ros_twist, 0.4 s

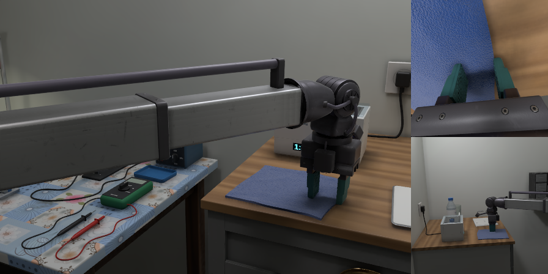R 743 -464 904, 1 0 -100, -9 -100 0, 42. Base. Camera -24 -593 1247, 85 43 -30, 44 -90 -1

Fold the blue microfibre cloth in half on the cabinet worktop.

twist: {linear: {x: 0.002, y: -0.003, z: -0.004}, angular: {x: -0.01, y: 0.02, z: 0.00}}
gripper: {position: 0.032}
cmd_vel: {linear: {x: 0.000, y: 0.000}, angular: {z: 0.000}}
